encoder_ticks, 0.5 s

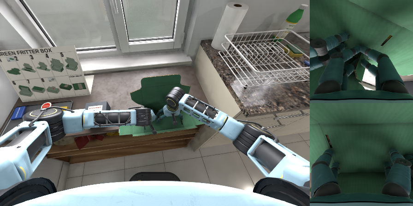R joints 37 23 -62 87 39 -85 -45, 456 -84 753, 9 2 -100, -14 99 0, 112, tips 18 -71 128, 19 70 129, -19 67 130, -19 -66 130. L joints 54 26 -95 101 26 -71 27, 447 36 765, 45 -5 -89, -42 87 -26, 0, tips 19 2 130, 19 -7 130, -19 -7 132, -19 5 129. Torso joints 711. Base. Head 0 56. Camera 119 1 1399, 56 0 -83, 0 -100 0
2473,2306,1342,3043,2496,1081,1538,112,18,-71,128,19,70,129,-19,67,130,-19,-66,130,2660,2347,969,3197,2341,1236,2351,0,19,2,130,19,-7,130,-19,-7,132,-19,5,129,711,0,0,2048,2048,2686

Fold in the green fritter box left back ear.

2465,2305,1336,3028,2483,1103,1542,110,19,-67,130,19,66,131,-19,65,131,-19,-65,131,2640,2326,910,3184,2200,1238,2367,0,18,-18,117,19,25,108,-19,27,107,-19,-24,109,709,0,0,2048,2048,2686
